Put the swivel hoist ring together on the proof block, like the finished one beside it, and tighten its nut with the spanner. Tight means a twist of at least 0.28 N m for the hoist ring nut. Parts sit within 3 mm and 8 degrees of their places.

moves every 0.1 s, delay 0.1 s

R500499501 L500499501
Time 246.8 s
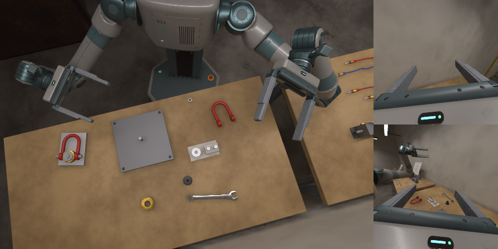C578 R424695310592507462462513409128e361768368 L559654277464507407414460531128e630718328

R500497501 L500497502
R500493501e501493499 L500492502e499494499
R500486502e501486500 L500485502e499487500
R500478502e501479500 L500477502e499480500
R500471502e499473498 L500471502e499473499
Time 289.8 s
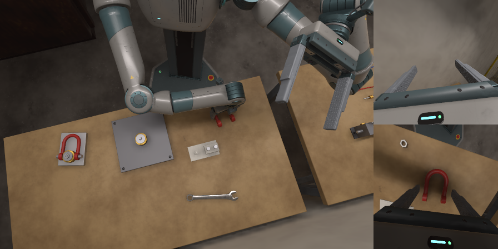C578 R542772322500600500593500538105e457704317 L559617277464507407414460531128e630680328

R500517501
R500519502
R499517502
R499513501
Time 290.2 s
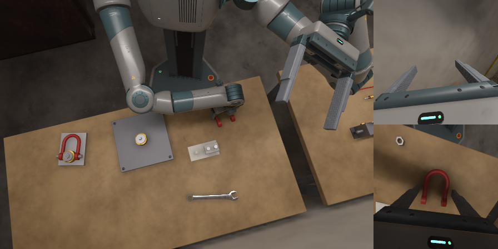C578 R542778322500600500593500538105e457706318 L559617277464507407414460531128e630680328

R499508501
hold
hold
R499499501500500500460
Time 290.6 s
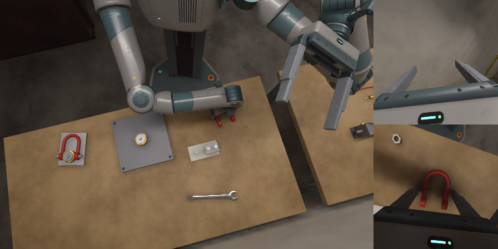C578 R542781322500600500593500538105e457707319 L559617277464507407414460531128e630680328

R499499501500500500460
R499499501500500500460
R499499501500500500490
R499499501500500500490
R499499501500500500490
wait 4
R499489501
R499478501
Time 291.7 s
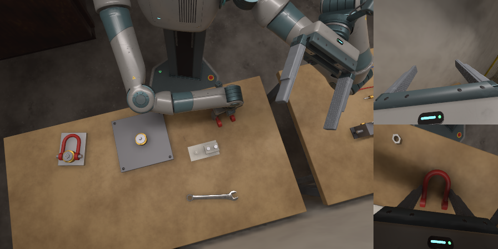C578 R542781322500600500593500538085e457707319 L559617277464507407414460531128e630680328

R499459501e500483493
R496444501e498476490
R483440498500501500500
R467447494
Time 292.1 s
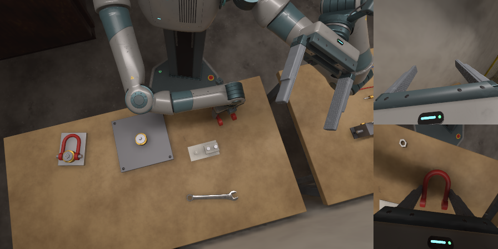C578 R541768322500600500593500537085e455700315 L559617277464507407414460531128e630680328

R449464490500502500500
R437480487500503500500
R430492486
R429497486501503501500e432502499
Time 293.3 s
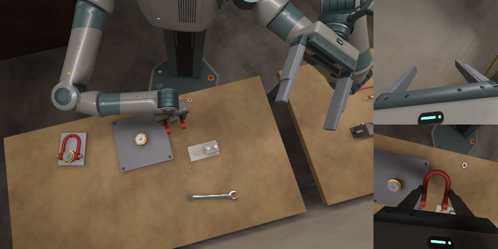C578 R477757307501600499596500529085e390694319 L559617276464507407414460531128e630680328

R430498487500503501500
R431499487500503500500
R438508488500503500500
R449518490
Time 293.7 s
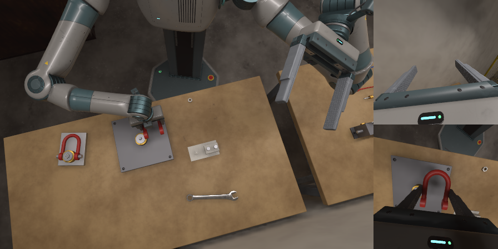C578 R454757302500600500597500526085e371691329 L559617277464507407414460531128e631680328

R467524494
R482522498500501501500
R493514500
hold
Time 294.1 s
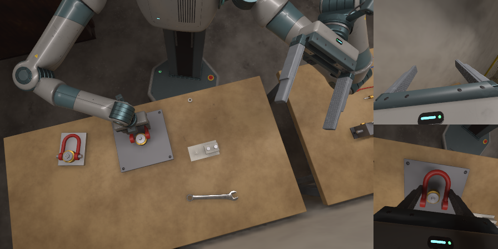C578 R443765300500600500597500524085e365694334 L559617277464507407414460531128e631680328

hold
hold
hold
hold
hold
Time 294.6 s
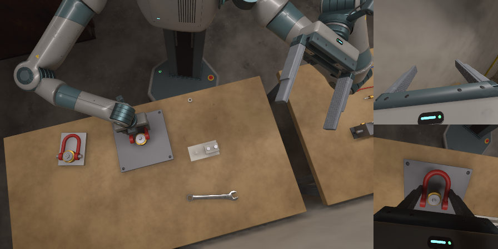C578 R443766300500600500597500524085e365694334 L559617277464507407414460531128e631680328

hold
R500501501
R499503501500499500500
R499505501
R499505501
R499507501
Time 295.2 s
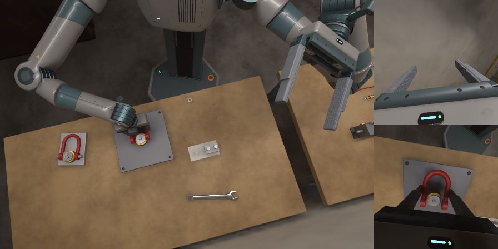C578 R443768300500600500597500525085e366695335 L559617277464507407414460531128e631680328

R499509501
R500512501
R500514502
R500513502
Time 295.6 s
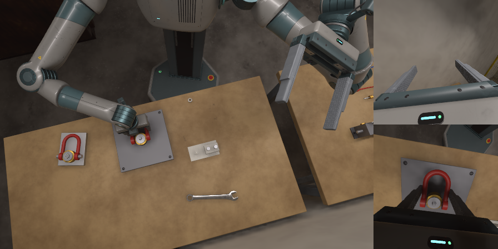C578 R443773300500600500597500525085e366697335 L559617277464507407414460531128e631680328

R499510502
R499505501
hold
hold
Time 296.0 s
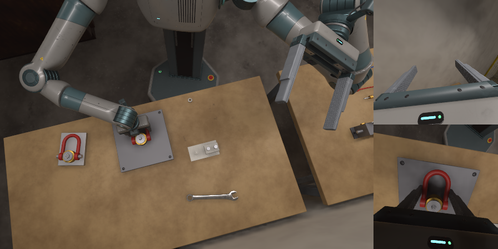C578 R443776300500600500597500525085e366699336 L559617277464507407414460531128e631680328

hold
R500500501500500500517
hold
hold
hold
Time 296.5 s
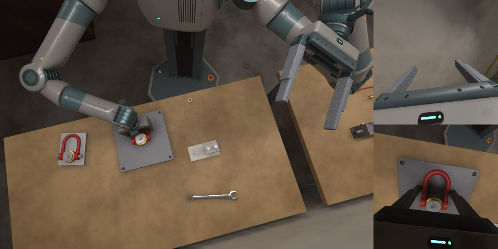C578 R443776300500600500597500525102e367699336 L559617277464507407414460531128e631680328

hold
hold
R499490501
R500479501
R502463500500502499500
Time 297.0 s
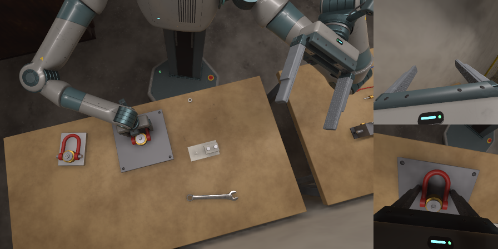C578 R443773300500600500597500525102e366698335 L559617277464507407414460531128e631680328

R507453500502504499500
R518454498505509497500
R529464496508514495460
R537478494510518494460
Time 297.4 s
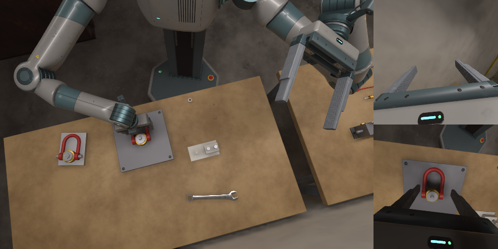C578 R450758298504600505599495513069e369692331 L559617277464507407414460531128e631680328

R539489493510520493460
R540495493510520493465
R540498493510520493500
R540498493510520493500
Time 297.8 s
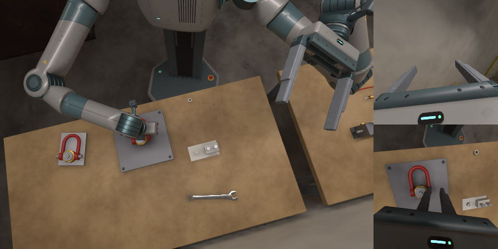C578 R462756296513598514599488492027e378694326 L559617276464507407414460531128e631680328

R540498493510520493500
R540498492510521493500
R540498493510520493500
R541498493509520493500
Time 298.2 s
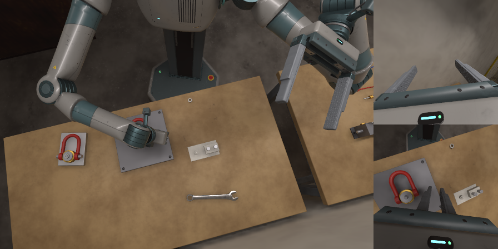C578 R476756293524594522593484467027e386698322 L559617277464507407414460531128e631680328

R540498493509520493500
R540498493509521493500
R540498493510521493500
R540498492510520493500
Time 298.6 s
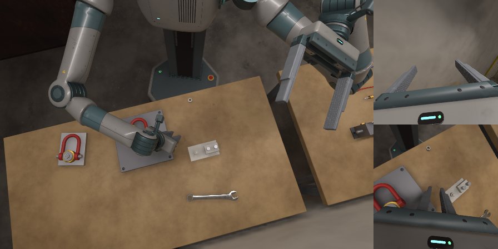C578 R490756290537589525581482444027e394702321 L559617277464507407414460531128e631680328

R541498492510520493500
R541498492509520492500
R540497493509520493500
R540498493509520493500
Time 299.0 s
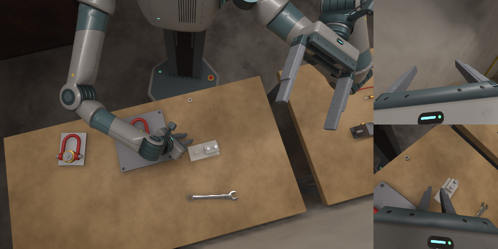C578 R504755288550583525564485425027e401707320 L559617277464507407414460531128e630680328

R540498493509521493500
R540498492509521492500
R540498492510521492500
R539499492510520493500
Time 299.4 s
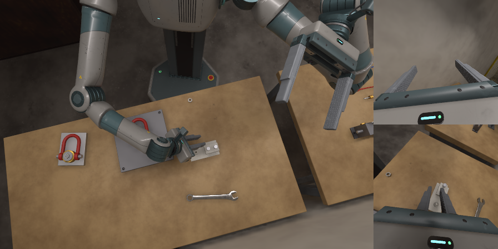C578 R518755285562576521543490410027e407712321 L559617277464507407414460531128e630680328

R539501492510520493500
R536509492509518493500
R531516493507516494500
R521521496505512496500
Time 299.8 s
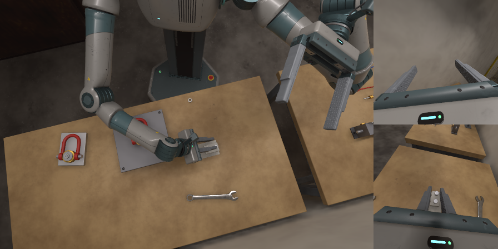C578 R530758282571569515523498403027e414718322 L559617277464507407414460531128e630680328

R511520499
R504514500
hold
R500501501
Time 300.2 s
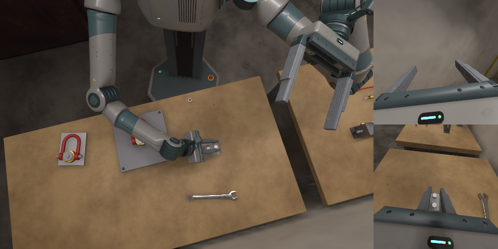C578 R533763281573567513517500401027e416721324 L559617277464507407414460531128e630680328

R499500501
hold
hold
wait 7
R498506502
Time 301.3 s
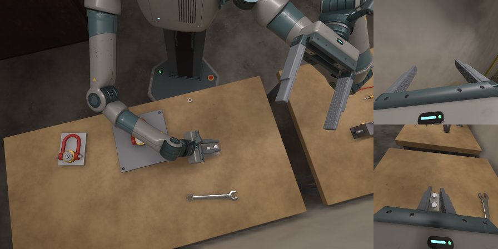C578 R533764281573567513517500401027e416722324 L559617277464507407414460531128e630680328

R498514502
R498519502
R499517501
R500510501
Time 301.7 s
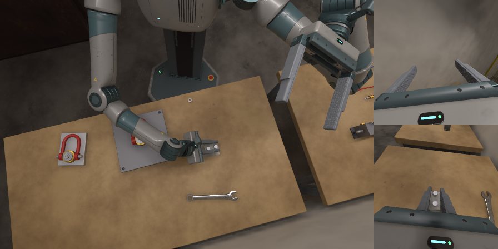C578 R533769281573567513517500401027e417724326 L559617277464507407414460531128e630680328

R500505501
hold
R499499502500501500473
hold
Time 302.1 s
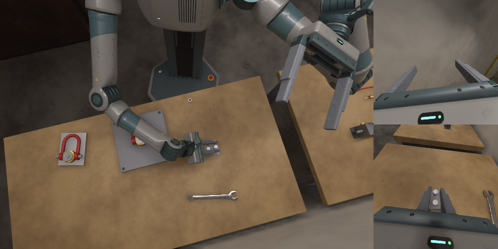C578 R533770281573567513517500401018e417724326 L559617277464507407414460531128e630680328

hold
R499499501
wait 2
R499490501
R499479501
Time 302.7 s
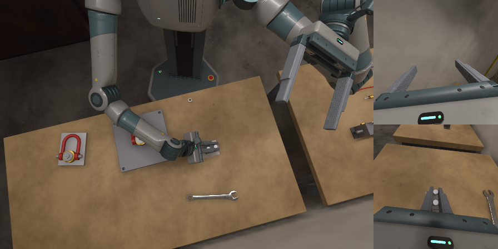C578 R533770281573567512516500401016e417724326 L559617277464507407414460531128e630680328

R498461501
R496449502499499502500
R487448504498499508500
R478456507497499515500
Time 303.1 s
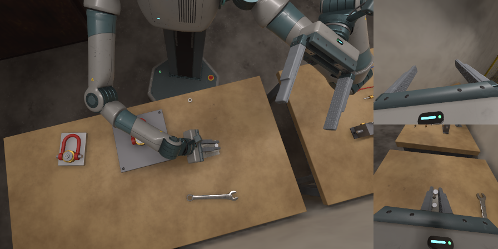C578 R532756281571569512516500401016e414717322 L559617277464507407414460531128e630680328

R470472508496499520500
R467485509496499522500
R465494509496499523500
R465498509496499524500
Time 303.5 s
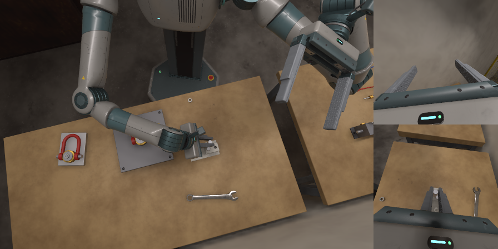C578 R522749284553585508517499401016e410703316 L559617277464507407414460531128e630680328

R464499509495498524500
R464499509495498524500
R464498509495499524500e509473490
R464498510496499524500
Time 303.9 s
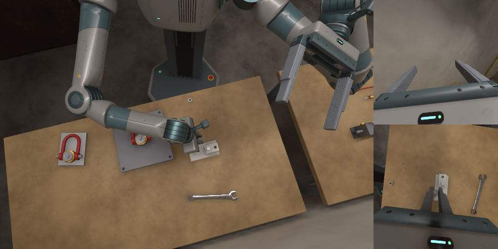C578 R510749286527596503519498402016e411692312 L559617277464507407414460531128e630680328

R464499509496499524500
R465499509496499524500
R464499509495499524500
R464499509495499524500
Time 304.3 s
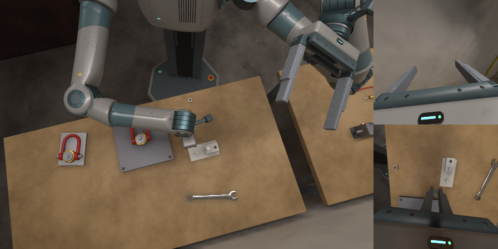C578 R498749289500600498521498402016e415684309 L559617277464507407414460531128e630680328

R465498509495499524500e517470493
R465499510496499524500e522458492
R464498509495499524500e523456493
R465498509495499524500e525459495
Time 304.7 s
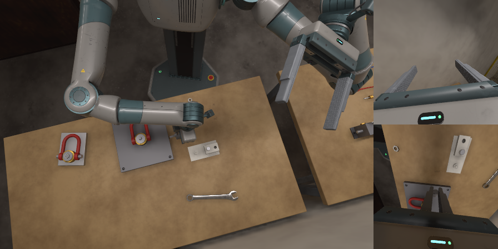C578 R485749292469595491523498403016e421672307 L559617277464507407414460531128e630680328

R465498509495499523500e530459497 Le501503501
R465499509496499523500e535459499
R465505509496499523500e535476499
R467513509496500522500e531498500
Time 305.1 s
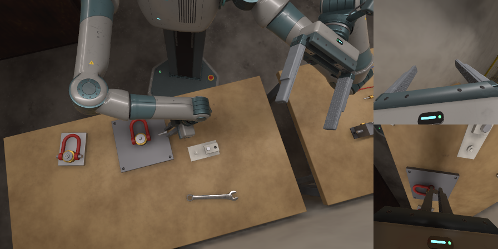C578 R475750294448584486524499403016e431660306 L559617277464507407414460531128e630680328

R475526507497500517500e526517500
R484540505498500511500
R492546503
R496546502499499502500
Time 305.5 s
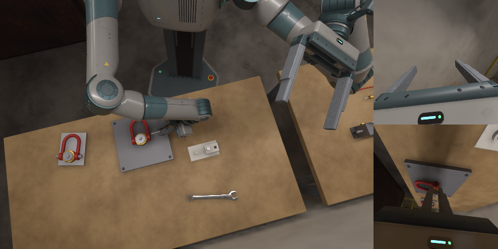C578 R468761296435574484524501403016e439667307 L559617277464507407414460531128e631680328

R498539502
R499530502
R500517502
hold
